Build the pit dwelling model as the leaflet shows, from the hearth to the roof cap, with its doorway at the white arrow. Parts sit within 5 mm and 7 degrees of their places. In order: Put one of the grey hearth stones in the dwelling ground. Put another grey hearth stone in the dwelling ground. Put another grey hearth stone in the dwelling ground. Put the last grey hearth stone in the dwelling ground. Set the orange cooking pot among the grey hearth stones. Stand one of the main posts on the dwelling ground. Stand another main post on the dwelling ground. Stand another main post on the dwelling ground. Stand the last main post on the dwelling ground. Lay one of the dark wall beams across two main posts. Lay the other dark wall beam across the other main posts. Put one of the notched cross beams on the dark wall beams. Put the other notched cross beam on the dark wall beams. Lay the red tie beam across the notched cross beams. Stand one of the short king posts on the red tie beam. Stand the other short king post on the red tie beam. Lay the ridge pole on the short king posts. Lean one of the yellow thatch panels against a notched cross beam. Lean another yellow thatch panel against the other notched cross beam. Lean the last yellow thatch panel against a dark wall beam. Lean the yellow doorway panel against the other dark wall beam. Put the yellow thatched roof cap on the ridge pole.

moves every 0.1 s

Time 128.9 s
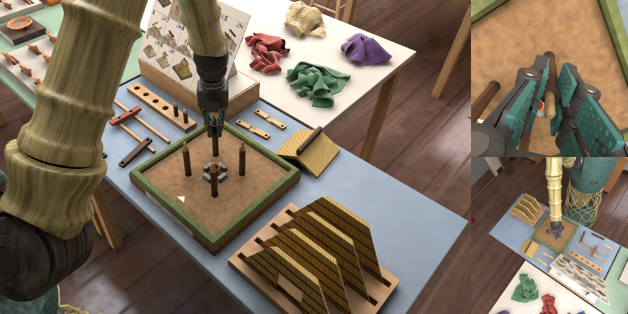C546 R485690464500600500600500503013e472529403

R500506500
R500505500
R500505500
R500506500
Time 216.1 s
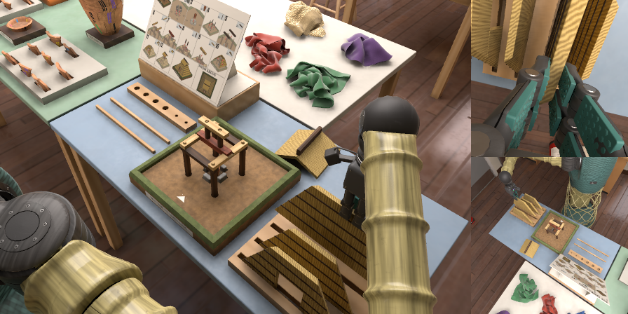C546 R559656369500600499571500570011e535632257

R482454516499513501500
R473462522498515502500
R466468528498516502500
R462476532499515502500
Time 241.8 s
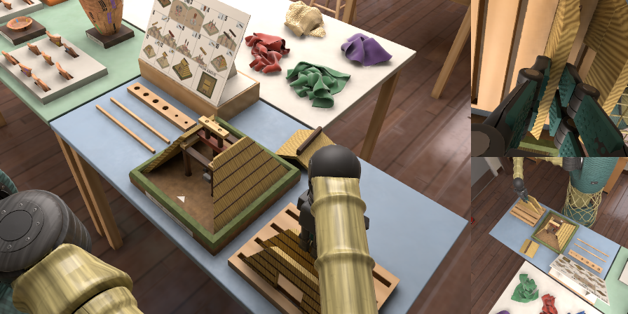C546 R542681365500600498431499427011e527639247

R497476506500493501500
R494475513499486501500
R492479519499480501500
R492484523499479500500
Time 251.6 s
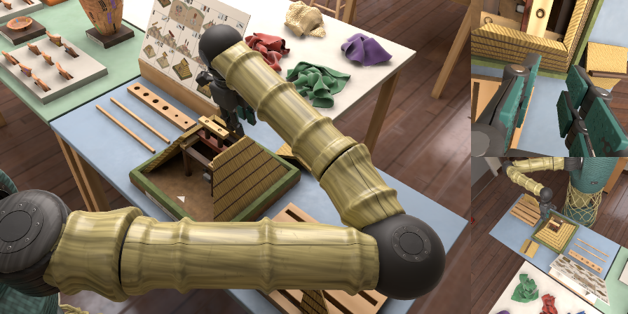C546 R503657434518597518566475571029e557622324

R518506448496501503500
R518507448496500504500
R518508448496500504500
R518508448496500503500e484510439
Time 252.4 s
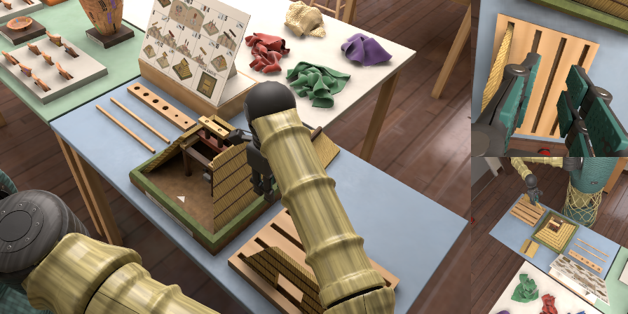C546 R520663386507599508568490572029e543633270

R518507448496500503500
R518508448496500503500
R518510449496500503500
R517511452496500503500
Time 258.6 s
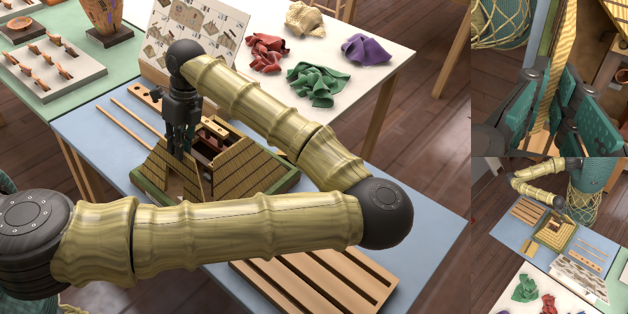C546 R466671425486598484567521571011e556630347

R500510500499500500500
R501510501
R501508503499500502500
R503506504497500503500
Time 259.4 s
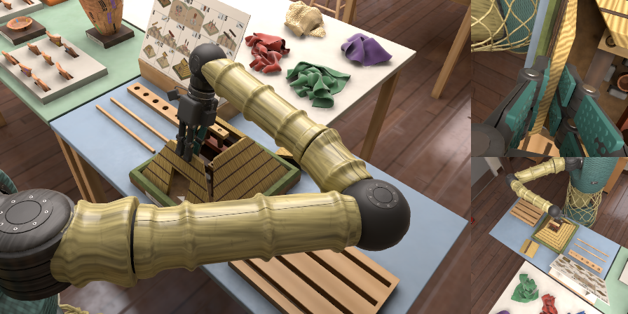C546 R471678430474592472563538567011e556632348

R508507509493500506500
R505506506495500505500
R502504503497500502500
hold
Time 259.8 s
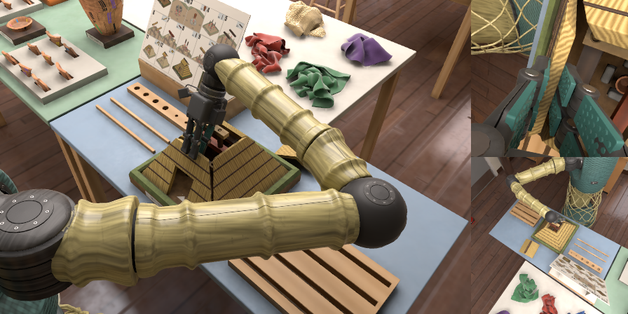C546 R473679433468588466561547564011e556634351

hold
R499499500500500500500
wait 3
R499500500500500500515
R500500500500500500509
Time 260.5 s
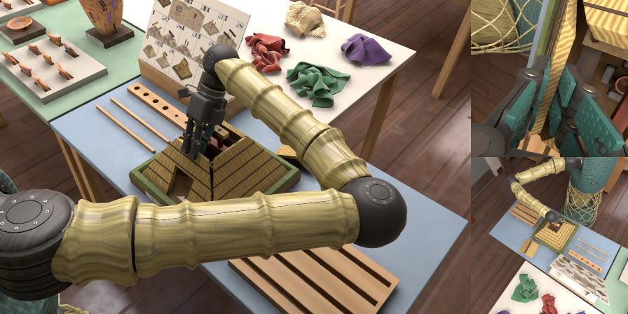C546 R473679433468589466561547564012e556633351

hold
hold
R499499500
R500498502503500497500
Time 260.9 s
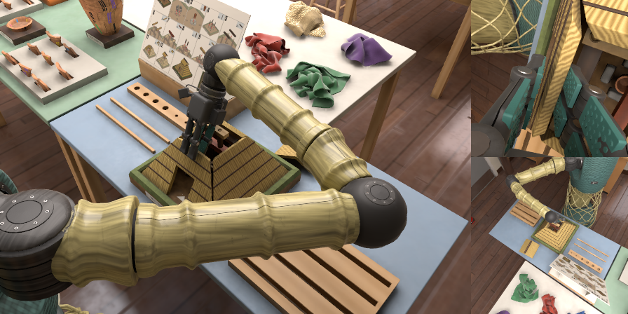C546 R473679433468588466561547564020e556633351

R502497504507500493500
R503497504507500493500
R503497504505500496500
R503495504502500498500
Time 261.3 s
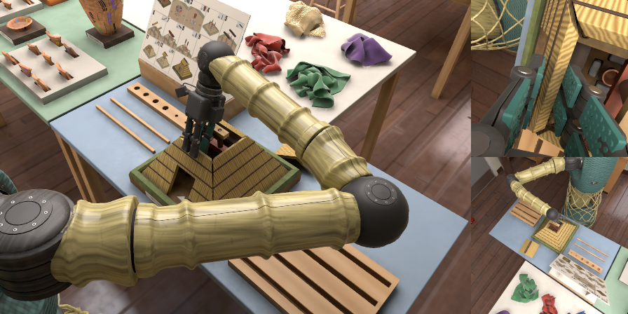C546 R475678434476593474564536568020e556632350

R502491503
R501492502
hold
hold
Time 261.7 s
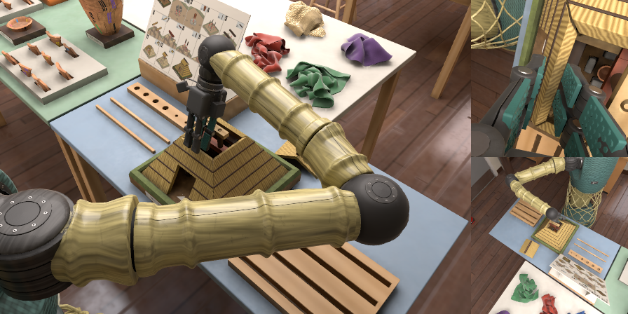C546 R475675435476594474564535568020e556631350

hold
R499484501500502499500
R502469502500505498511
R510463506500510496500e500491500
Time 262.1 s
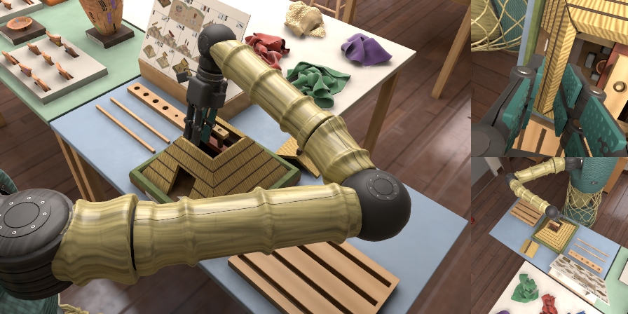C546 R477667436477594475569533564027e556629351

R521468511499514494500e500493500
R531481516498516494500e500495499
R538494520498517494500e500497499
R540504522498517493500
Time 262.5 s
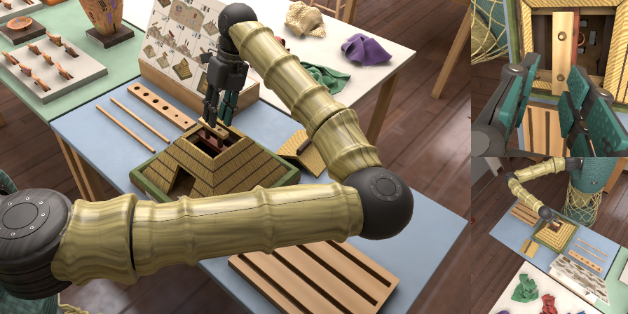C546 R489660442480595478583529547031e556627350

R539510521497516493500
R539514521497516493500
R539516521497517494500
R539516520497517494500e500504506
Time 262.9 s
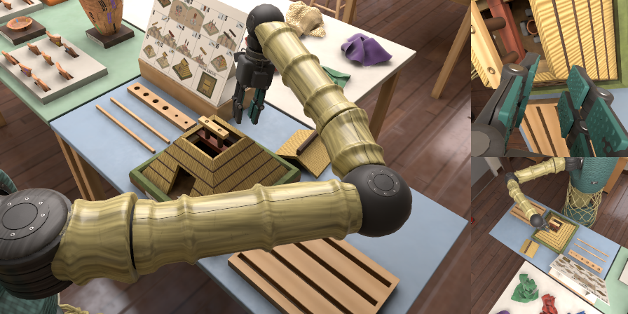C546 R508666452483596478595522520031e556627351

R538516520496517494500e498506508
R538516520496517494500e498504511
R539516521496516494500e497503514
R538516520495516495500e497503514
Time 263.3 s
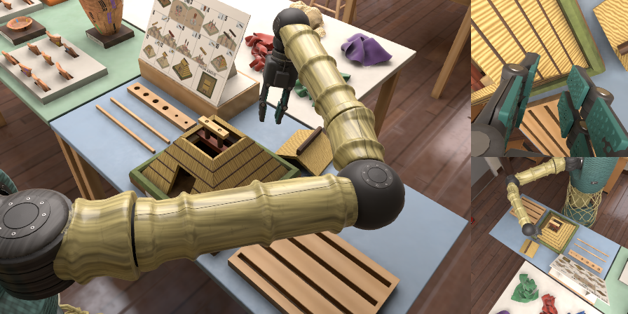C546 R525673461484596475599515495031e555629356

R538517520495517495500e497498516
R538517520495517495500e496495518
R538516520495516496500e495496521
R538518520494517496500
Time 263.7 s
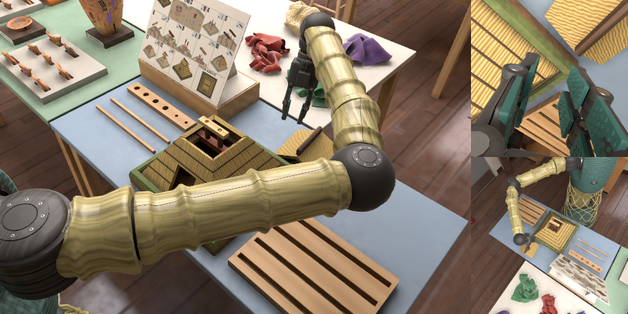C546 R542680470481594471595509469031e553627364

R537520520494517496500
R535523519494517497500
R531525517495516497500e491500527
R522526512495513497500e491502521
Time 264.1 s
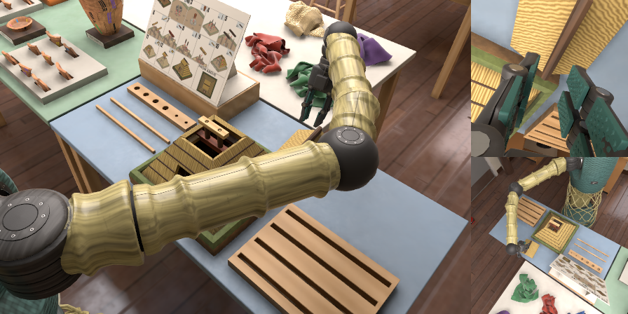C546 R557690477477592467584502446031e549628376

R513523507496510498500e494507515
R505515503498506499500
R502505500500502499500
hold
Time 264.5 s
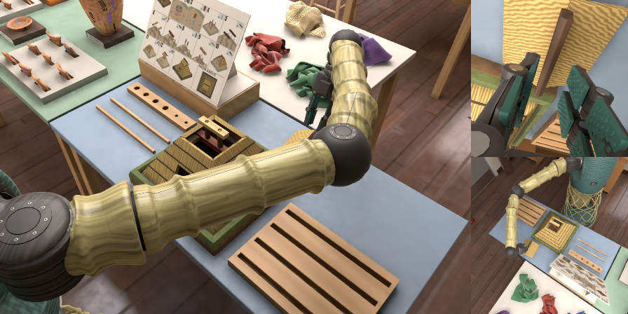C546 R559695478475591467580500440031e547630381

hold
hold
hold
R497508498
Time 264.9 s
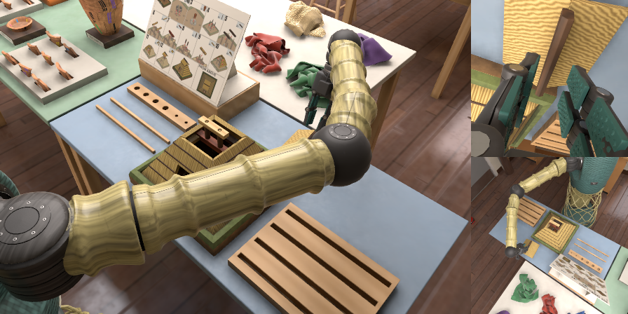C546 R559696478475591467580500440031e548630380

R495515495
R494518494
R495516494
R495514495
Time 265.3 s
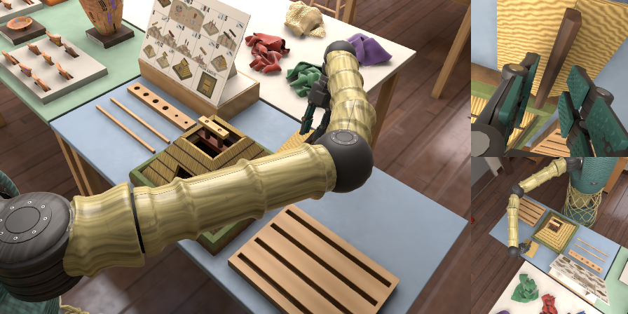C546 R557703476476591467580500440031e548632378

R496511496
R497507497
R498504498
hold
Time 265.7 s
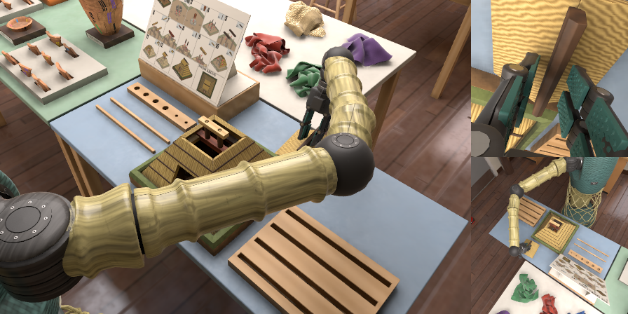C546 R556707475475591467580500440031e549633377

hold
R499499500500500500475
hold
hold
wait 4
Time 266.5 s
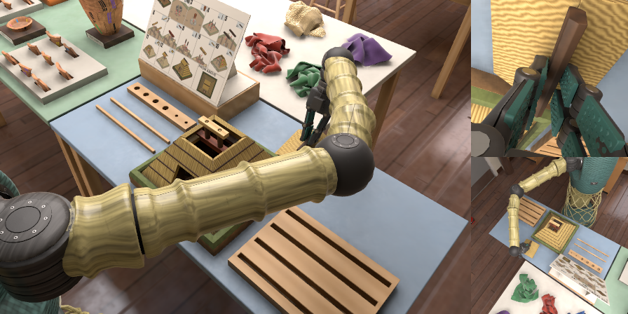C546 R556707475475591467580500440015e549633377

hold
hold
hold
R499488500e501500498
R499475500
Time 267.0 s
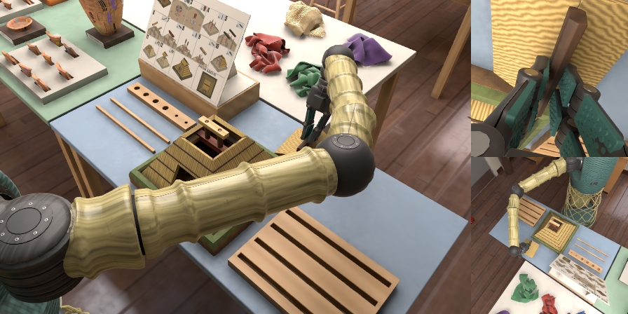C546 R556705475475591467580500440012e549633377

R499461500
R499451500500499500500
R497449499500493500500e500474499
R493451497500487500500e499466501
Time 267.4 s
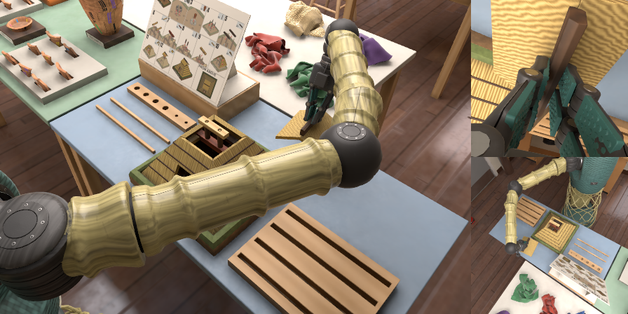C546 R555683475478591466584500446012e549625375

R487455495499484500500e497459500
R480459492499482500500e496459497
R474460489500482500500e496457493
R470464487500482500500e495457492
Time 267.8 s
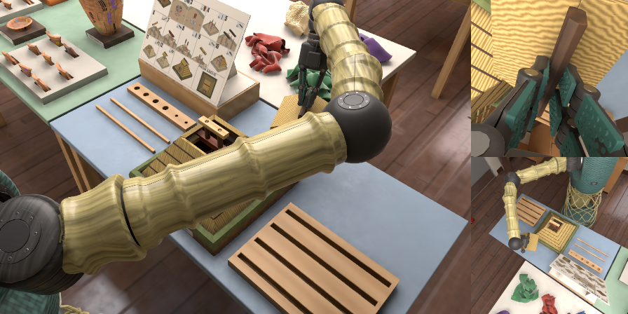C546 R548668472487591462594500466012e548607373

R467468486499481501500e493457492
R464471486499481501500e491456493
R463473486499482500500e489456492
R462474485500482500500e486454493
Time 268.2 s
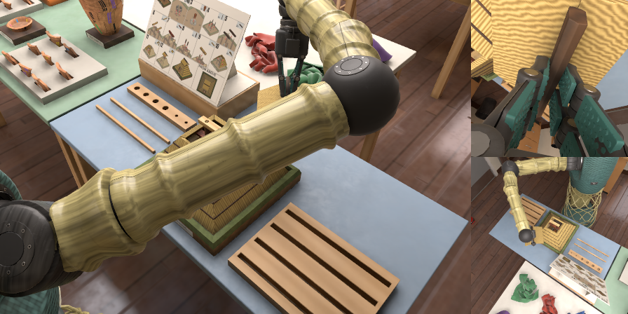C546 R532655464499591459600500498012e545588370

R462476485500482500500e484455493
R462476485499482500500e483457493
R462476485499482500500e485464493
R461475485500482501500e489474492
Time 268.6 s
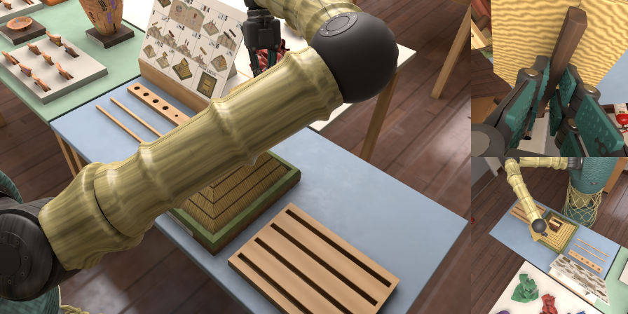C546 R518646458509591460598499521012e538571366

R461476484500482501500e493482492
R461477484499482500500e494486494
R459479485499482500500
R458484485500482501500
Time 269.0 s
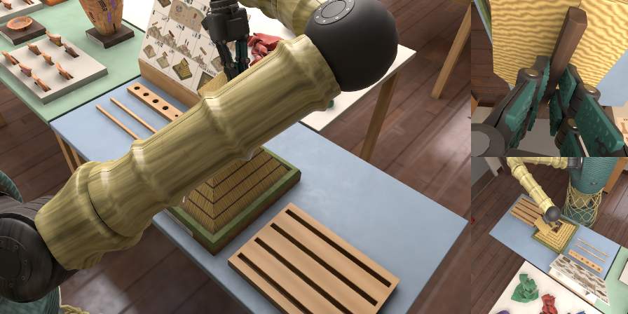C546 R499635451521591464587499550012e535563363

R460496484500482501500
R463511485500482500500e497498505
R475528491499484500500e501507510
R487540496499488501500e504512511
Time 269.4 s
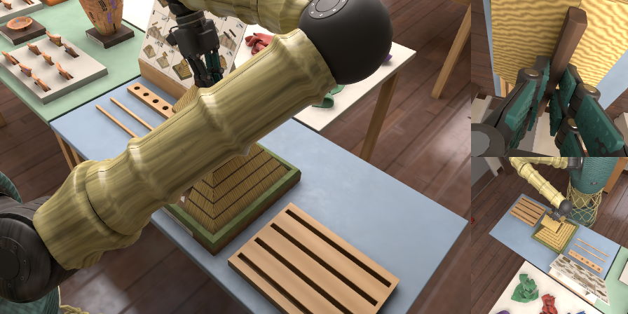C546 R486640446529591470573499569012e534562364

R496539499500494501500e505513510
R499530499
R498514500
R498504500
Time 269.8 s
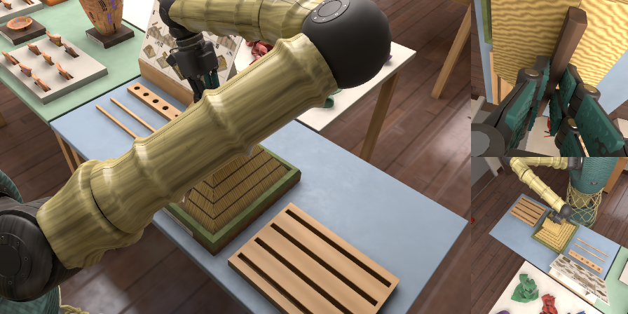C546 R485653445530591471569500572012e535566368

hold
hold
hold
R499501500500499500500
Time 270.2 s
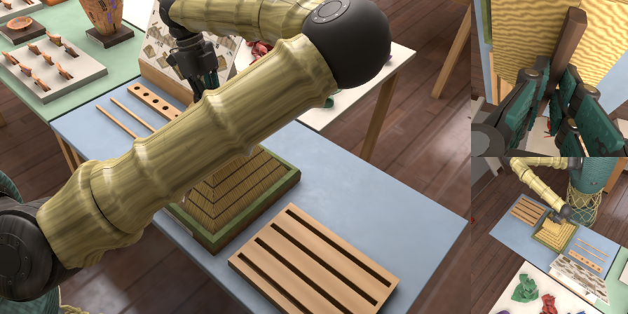C546 R486653445530591472569500572012e535566368

R499504500
R499505500
R499505500
R499505500
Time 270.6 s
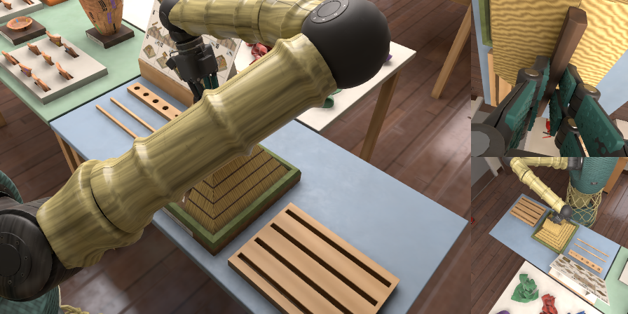C546 R485656446530591472568500573012e535566369

R499505500
R499505500
R499505500
hold
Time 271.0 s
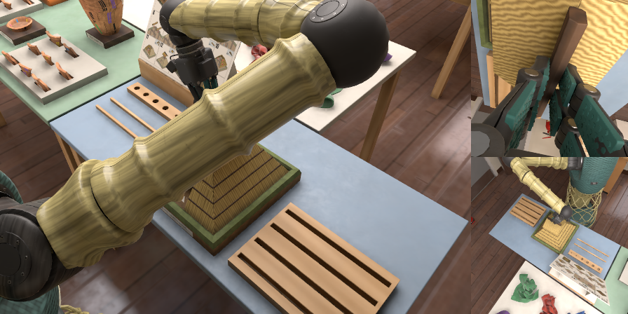C546 R485658446530591472568500573012e535567369

R499499500
R500499500
hold
hold
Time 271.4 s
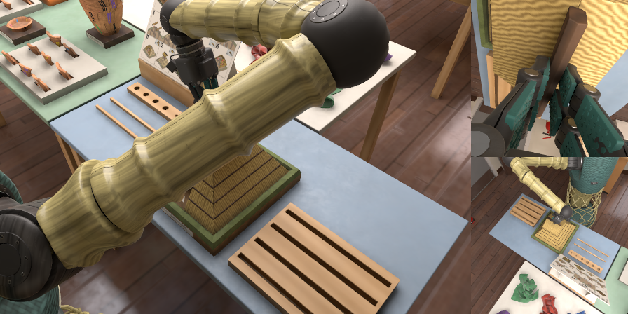C546 R485658446530591472568500573012e535567369

hold
hold
R499500499500500500514
R500500499500500500511
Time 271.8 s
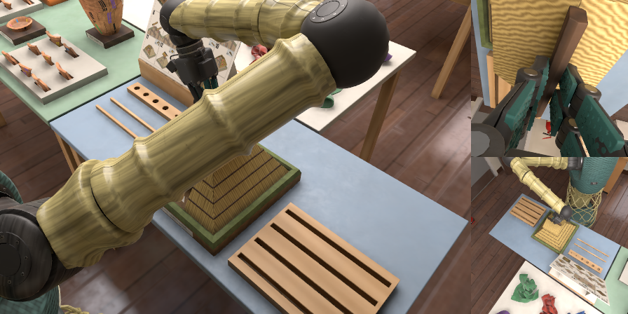C546 R485658445530591472568500573020e535567369

R500500500
hold
hold
hold
R499484500
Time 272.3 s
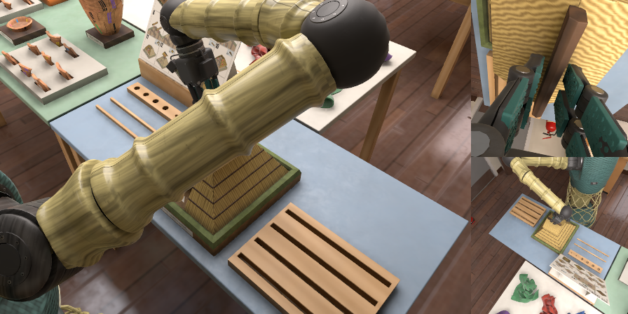C546 R485657445530591472568500573023e535567369

R498469498500500500540
R488465487500500500540e498488486
R477469474499500500540e499489484
R471475467499500500540e497488485
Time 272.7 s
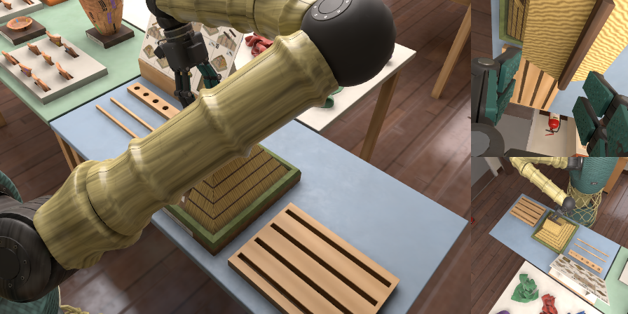C546 R481645440530591472568500573066e534562363

R469480465500500500540e496488486
R467484464500500500532e496488487
R468488464e494488490
R474495471e495491495
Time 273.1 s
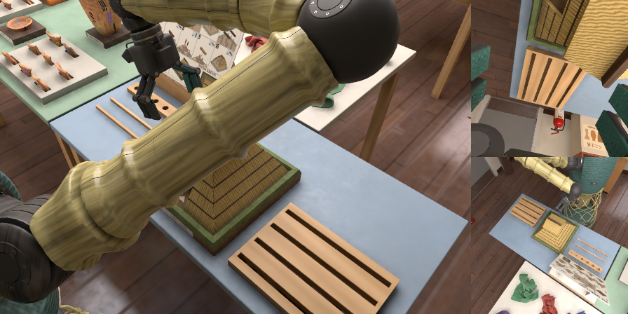C546 R466637423530591473568499573111e532556358

R481501480
R491504490
hold
hold
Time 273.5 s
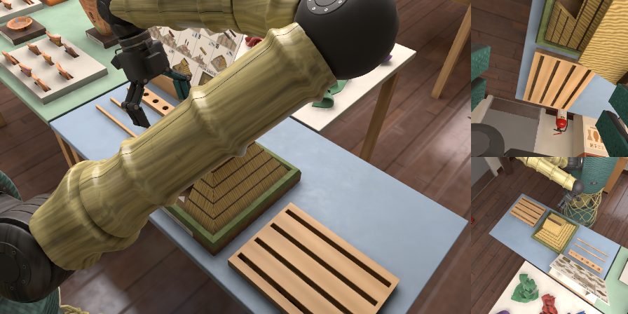C546 R462638419530591472568500573111e531555357

hold
hold
hold
hold
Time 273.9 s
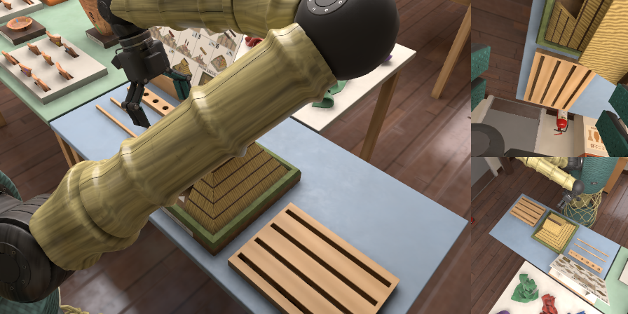C546 R462638419530591472568500573111e531555357

hold
hold
hold
hold
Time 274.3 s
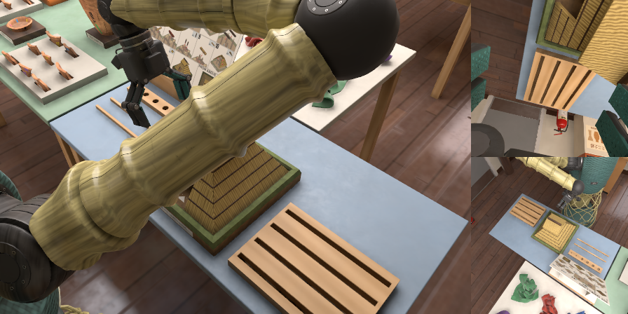C546 R462638419530591472568500573111e531555357

done
